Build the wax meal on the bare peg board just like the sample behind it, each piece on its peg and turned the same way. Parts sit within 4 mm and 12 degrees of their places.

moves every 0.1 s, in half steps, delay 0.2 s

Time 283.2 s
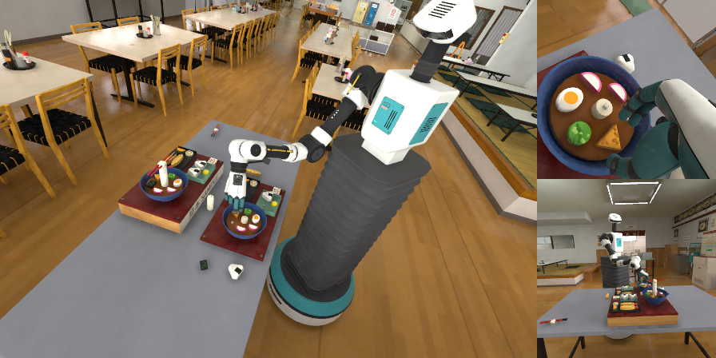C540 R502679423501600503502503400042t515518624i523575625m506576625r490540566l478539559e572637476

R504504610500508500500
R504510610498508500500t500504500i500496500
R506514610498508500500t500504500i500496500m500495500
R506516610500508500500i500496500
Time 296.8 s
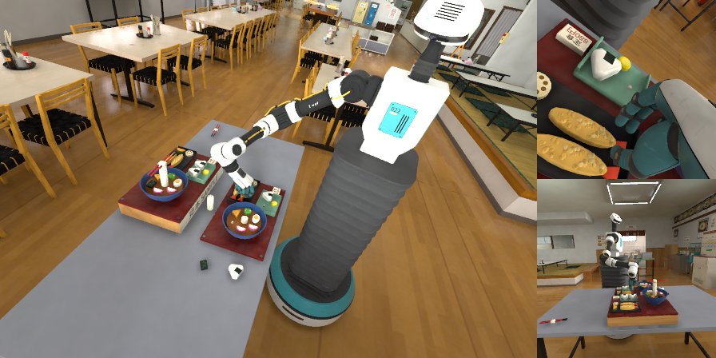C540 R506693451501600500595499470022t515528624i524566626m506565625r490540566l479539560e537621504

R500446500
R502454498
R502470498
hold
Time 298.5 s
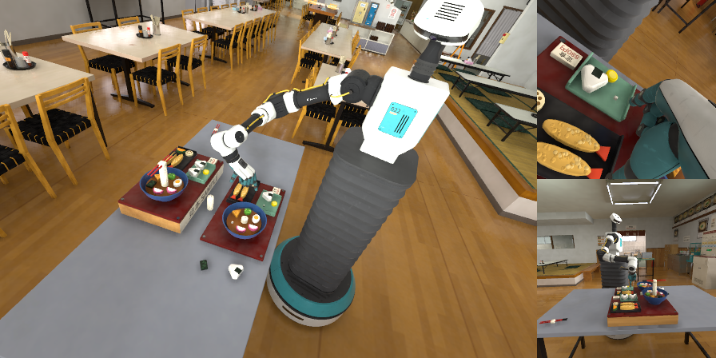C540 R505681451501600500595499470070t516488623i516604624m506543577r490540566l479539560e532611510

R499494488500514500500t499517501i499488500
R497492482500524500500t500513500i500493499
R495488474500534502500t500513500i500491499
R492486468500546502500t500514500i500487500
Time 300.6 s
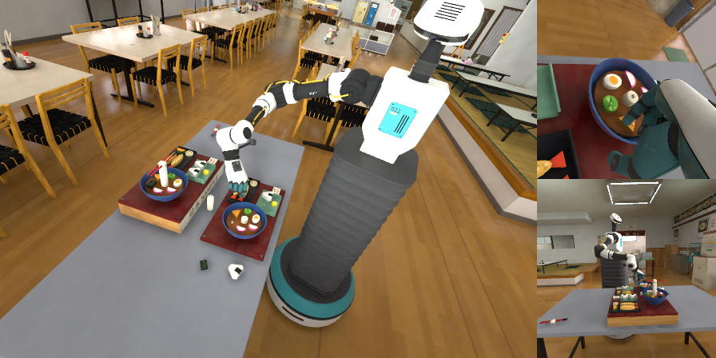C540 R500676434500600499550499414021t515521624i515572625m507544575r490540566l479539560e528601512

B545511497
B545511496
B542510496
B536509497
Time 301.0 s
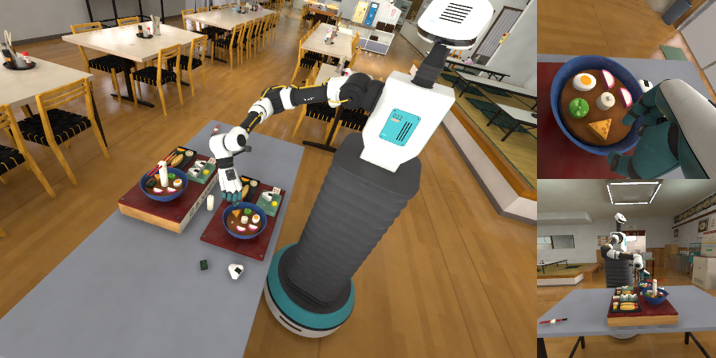C540 R495676419500600499550499413021t515521624i515572625m507544575r490540566l479539560e525602500

B527507498
B516504499
hold
hold
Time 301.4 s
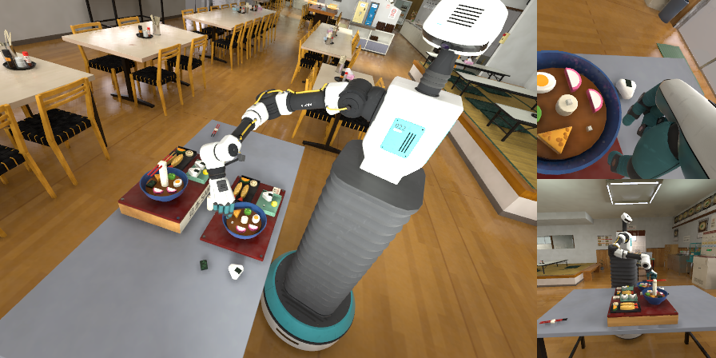C540 R491676405501600500549499413021t515521624i515572625m507544575r490540566l479539560e521601486

hold
hold
hold
hold
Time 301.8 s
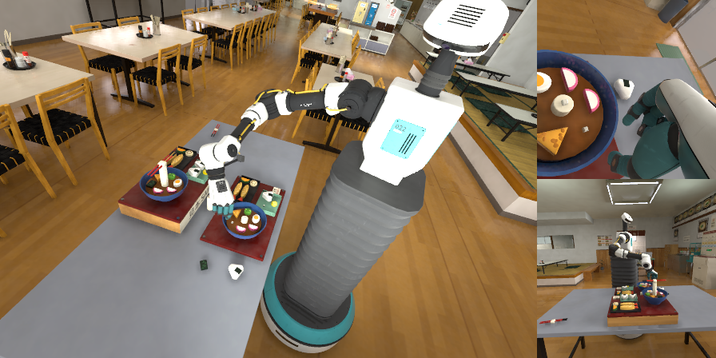C540 R491676405500600499549499413021t515521624i515572625m507544575r490540566l479539560e521601485

hold
hold
hold
R500500494500508500500
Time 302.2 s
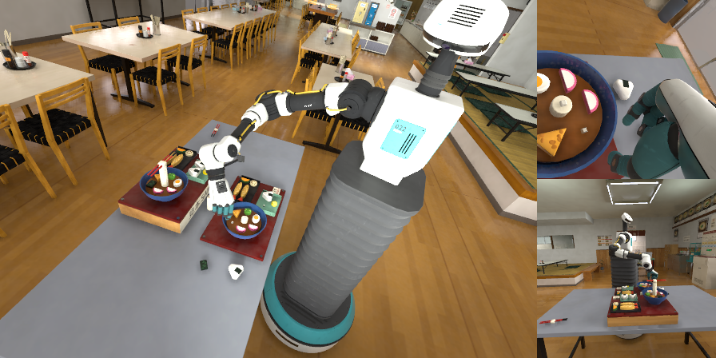C540 R490676404500600499549499413021t515521624i515572625m507544575r490540566l479539560e521601485

R499502486500516500500
R497508476500530500500
R494512470500540502500
R490518461500552500500
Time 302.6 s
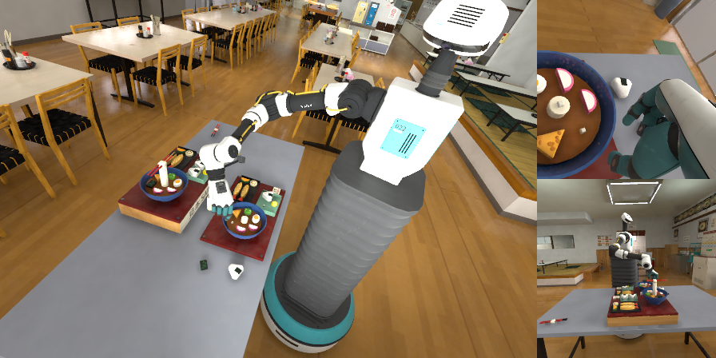C540 R490677404501600499544499410021t515521624i515572625m507544575r490540566l479539560e521602485

R486520455500560500500
R487522449500566502500
R487522447500568502500
R487520447500568502500
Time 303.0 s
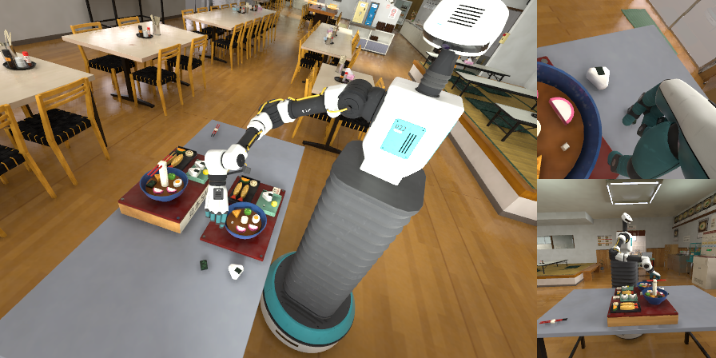C540 R488680397501600500513499401021t515521624i515572625m507544575r490540566l479539560e527611483

R487522449500568502500
R487524449502568502500
R487524449502566502500
R487522449502566502500
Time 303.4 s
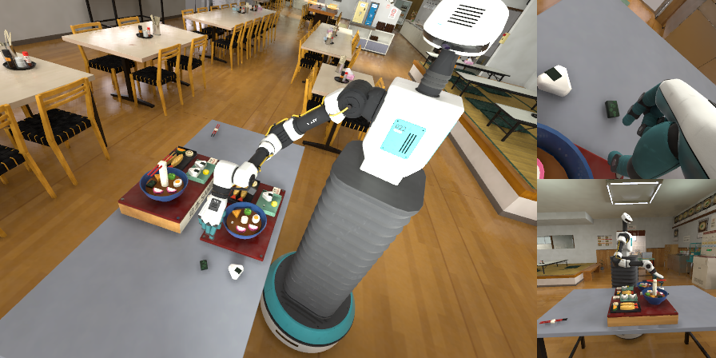C540 R484686386501600499461499408021t515521624i515572625m507544575r490540566l479539560e543634470

R487522451500566502500
R486522453502562502500
R488520457502556502500
R492516464502548502500
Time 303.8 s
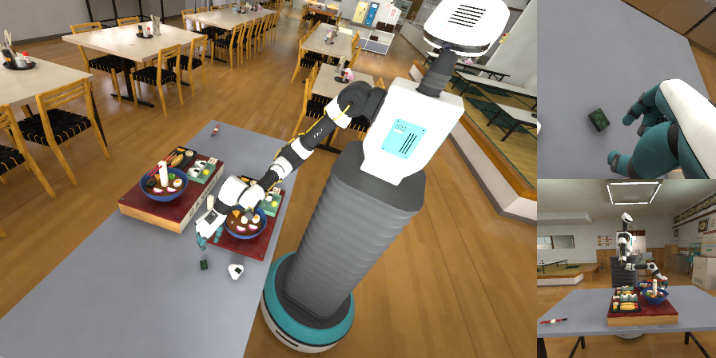C540 R482690377500600499428500430021t515521624i515572625m507544575r490540566l479539560e551642455

R493512474500538502500
R495506482500526500500
R499502488502518500500
hold
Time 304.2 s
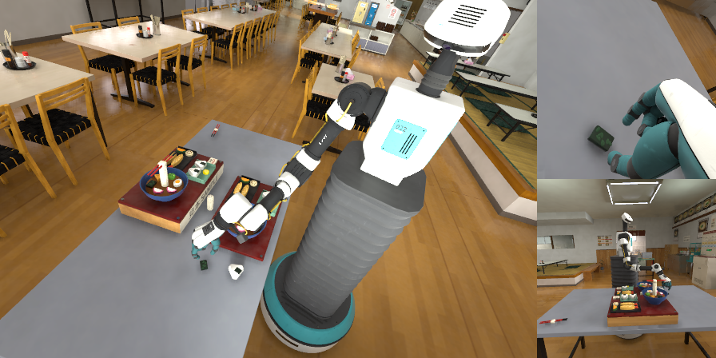C540 R479694369500600499408500461021t515521624i515572625m507544575r490540566l479539560e557644437

R502498498
R500496500500500502500
hold
hold
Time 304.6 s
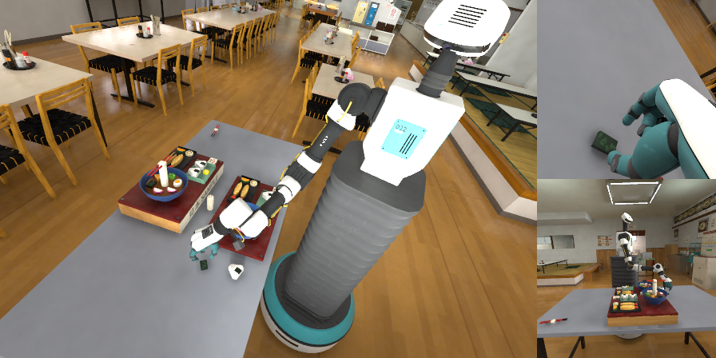C540 R479695368500600500406500466021t515521624i515572625m507544575r490540566l479539560e557644435

R502506500
R502516502
R502530502
R502538502
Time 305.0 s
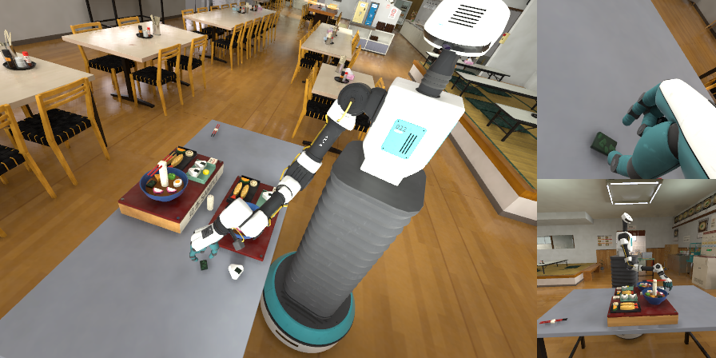C540 R479695368500600500406500466021t515521624i515572625m507544575r490540566l479539560e557644435

R502538500
R502530500
R502520500
R502512500
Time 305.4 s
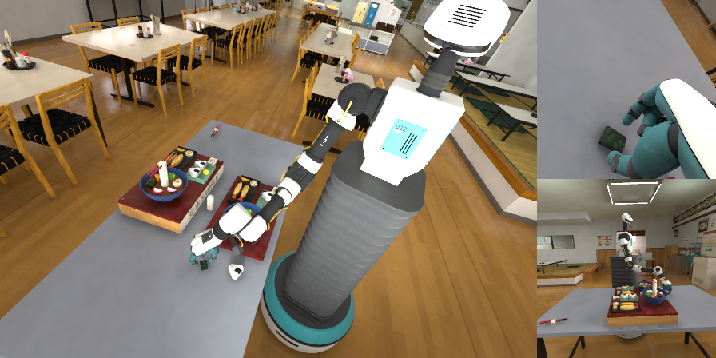C540 R479703368500600500406500466021t515521624i515572625m507544575r490540566l479539560e558644434

hold
hold
hold
Rt500505500i500496500
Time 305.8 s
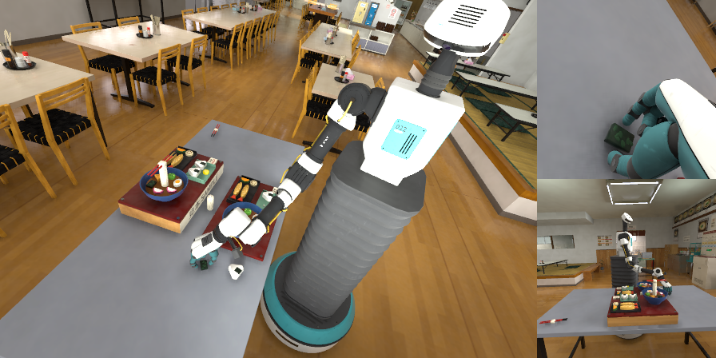C540 R478706368500600500406500466021t515521624i515572625m507544575r490540566l479539560e558644433

hold
Ri500496500
Rt500503500i500496500
Rt500503500i500496500
Ri500496500
Rt500503500i500496500
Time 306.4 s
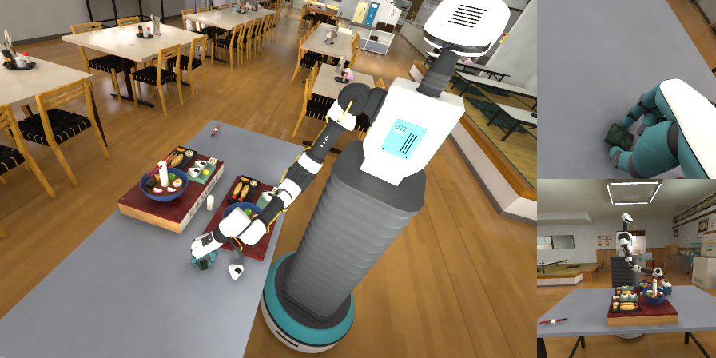C540 R479706368500600500406500466014t515527624i515567625m507544575r490540566l479539560e558644433

Rt499503500i500496500
Rt500502499i500497499
Rt500508498i501491497m500500498r500501498l500501498
Rt502514496i503486495m500500497r500500497l501500497
Rt502517495i503485495l501501497
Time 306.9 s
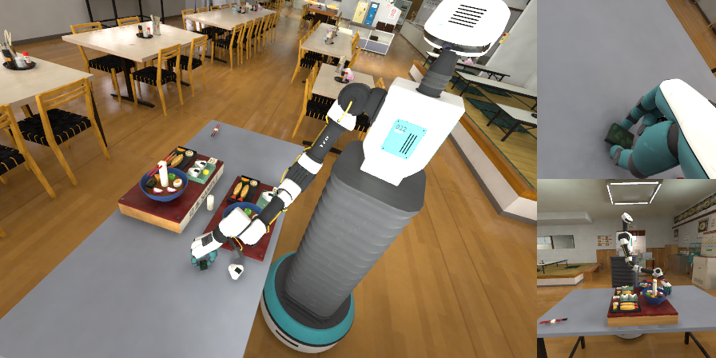C540 R478706368500600500406500466011t515528624i515564625m507544574r490540566l479539560e558644433

Rm500500497r500500497l501501497
R502494500m500500497r500500497
R502482500m500500497l500500498
R502468502498496500500m500500497r500500497l500500498
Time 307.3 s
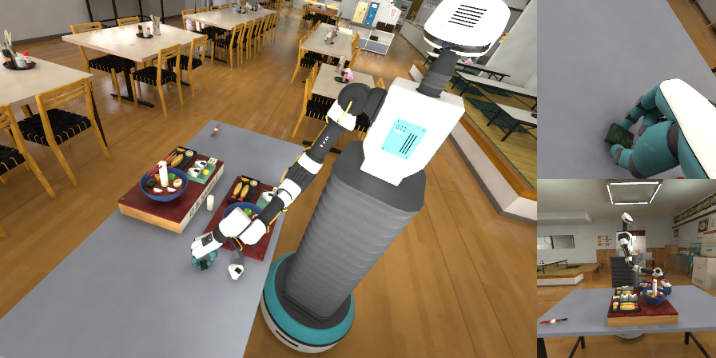C540 R479706368500600500406500466009t515529624i516563625m507544571r490540562l479540556e558644433

R505450510498482500500
R511438521500466500500m500500497r500501497l500501498
R516436531500446500500
R520442535500432500500m500500497l500501498
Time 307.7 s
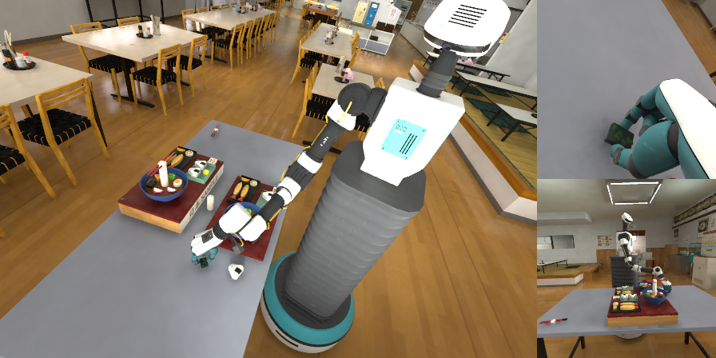C540 R479699370500600499409499459009t515530624i516563625m507544568r490540559l479540554e557645440

R522452539500426500500m500500497r500501499
R522458539500426500500
R524464539500424498500
R524470539500424498500t503516496m500501499r499501499
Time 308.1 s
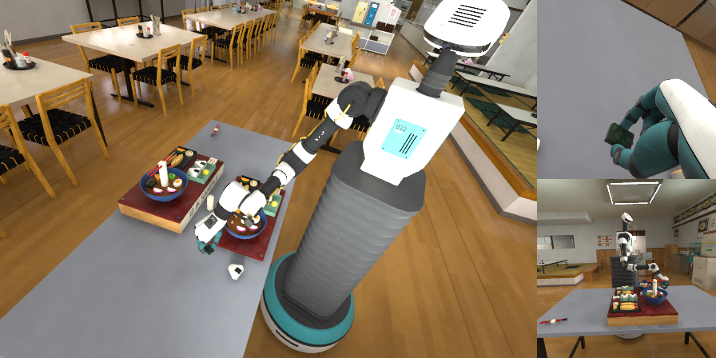C540 R483689377499600500436499423009t515530624i516563625m507544564r490541557l478541552e549640459

R522474539500424498500
R522476539500426498500
R520478539500426498500
R520480539498424500500
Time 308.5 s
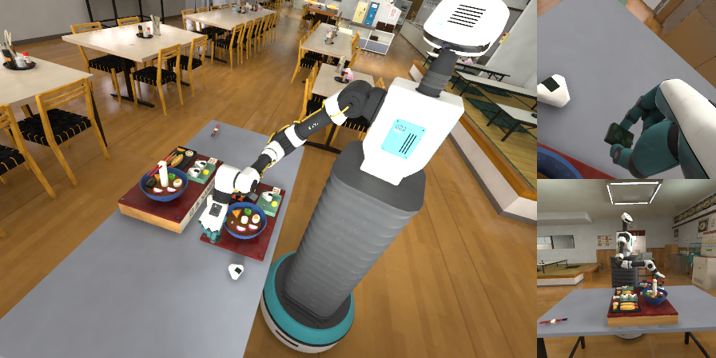C540 R487684384499600500477500403009t516530624i516563625m507545563r490542556l478541551e539631471

R520482539498424498500
R522484539500426498500
R520486539500426498500
R520490539500426500500
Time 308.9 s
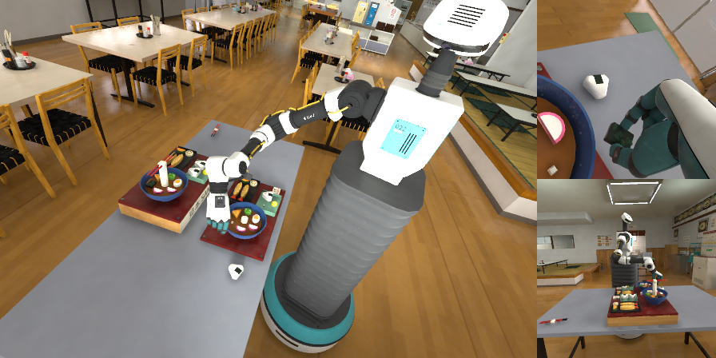C540 R491681392499600499528499404009t516530624i516563625m507545563r490542556l478541551e529619477

R520492541500424500500
R522496539500426500500
R520500535502432498500
R516506531502440498500
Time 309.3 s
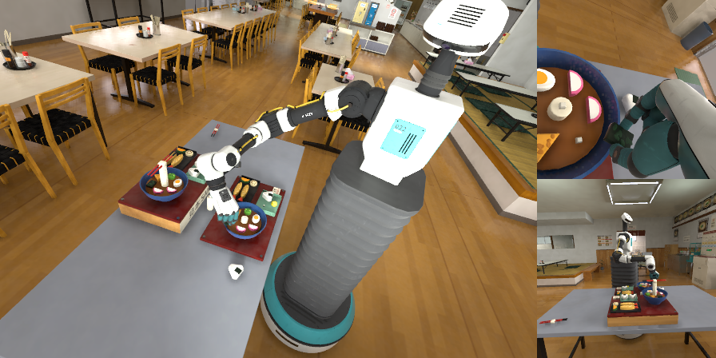C540 R495679401499600499576500435009t516530624i516563625m507545563r490542556l478541551e525617473

R513516523502454500500
R509524517500468500500
R506524508502484500500
R504518502
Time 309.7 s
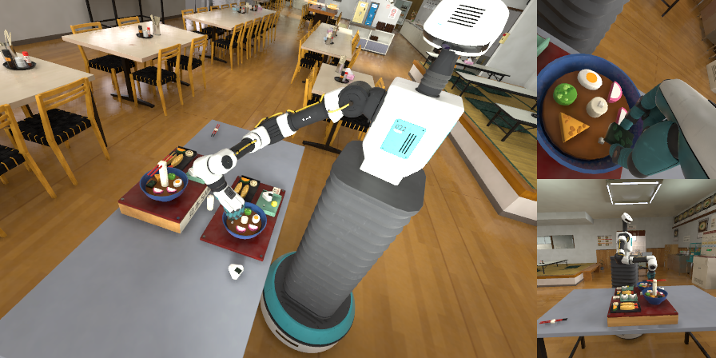C540 R498681406500600498594499465009t516530624i516563625m507545563r490542556l478541551e527621469

R502508500
hold
hold
R502498500
